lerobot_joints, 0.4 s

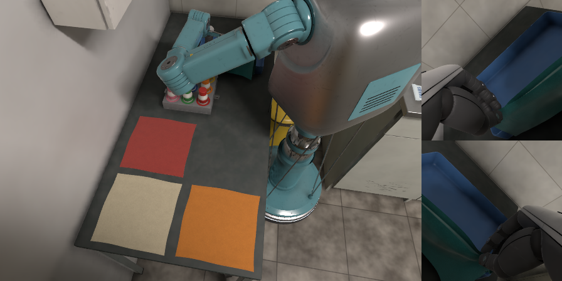R joints 66 -17 -98 85 37 -115 132, 342 104 125, -1 0 -100, 83 -55 -1, 0, tips 16 41 123, 20 54 124, 3 49 124. L joints 31 60 -42 113 55 -54 9, 448 260 126, 0 1 -100, -84 55 1, 2, tips 16 -46 122, 20 -60 125, 4 -66 123. Torso joints 379. Base. Camera -425 640 885, 49 -22 -84, -41 -91 0
{"right_j1.pos": 66.1, "right_j2.pos": -16.8, "right_j3.pos": -98.3, "right_j4.pos": 85.2, "right_j5.pos": 37.1, "right_j6.pos": -115.1, "right_j7.pos": 132.4, "right_grip.pos": 0, "right_thumb_x.pos": 16.1, "right_thumb_y.pos": 40.9, "right_thumb_z.pos": 122.9, "right_index_x.pos": 19.9, "right_index_y.pos": 53.6, "right_index_z.pos": 124.3, "right_middle_x.pos": 3.4, "right_middle_y.pos": 49.1, "right_middle_z.pos": 124.4, "left_j1.pos": 30.6, "left_j2.pos": 59.5, "left_j3.pos": -42.3, "left_j4.pos": 112.9, "left_j5.pos": 54.8, "left_j6.pos": -53.8, "left_j7.pos": 9.2, "left_grip.pos": 2, "left_thumb_x.pos": 16.0, "left_thumb_y.pos": -45.8, "left_thumb_z.pos": 121.6, "left_index_x.pos": 20.4, "left_index_y.pos": -60.1, "left_index_z.pos": 124.7, "left_middle_x.pos": 4.5, "left_middle_y.pos": -65.9, "left_middle_z.pos": 123.1, "t1.pos": 378.8, "forward.pos": 0.0, "left.pos": 0.0, "turn_left.pos": 0.0}

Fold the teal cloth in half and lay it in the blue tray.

{"right_j1.pos": 66.1, "right_j2.pos": -16.3, "right_j3.pos": -98.3, "right_j4.pos": 85.3, "right_j5.pos": 37.0, "right_j6.pos": -114.8, "right_j7.pos": 132.1, "right_grip.pos": 0, "right_thumb_x.pos": 17.6, "right_thumb_y.pos": 57.4, "right_thumb_z.pos": 116.0, "right_index_x.pos": 20.4, "right_index_y.pos": 43.1, "right_index_z.pos": 120.0, "right_middle_x.pos": 4.3, "right_middle_y.pos": 43.4, "right_middle_z.pos": 121.4, "left_j1.pos": 31.0, "left_j2.pos": 58.8, "left_j3.pos": -42.5, "left_j4.pos": 112.1, "left_j5.pos": 54.6, "left_j6.pos": -54.0, "left_j7.pos": 8.9, "left_grip.pos": 0, "left_thumb_x.pos": 17.8, "left_thumb_y.pos": -58.2, "left_thumb_z.pos": 115.8, "left_index_x.pos": 20.0, "left_index_y.pos": -47.9, "left_index_z.pos": 120.4, "left_middle_x.pos": 4.4, "left_middle_y.pos": -65.7, "left_middle_z.pos": 123.0, "t1.pos": 378.8, "forward.pos": 0.0, "left.pos": 0.0, "turn_left.pos": 0.0}
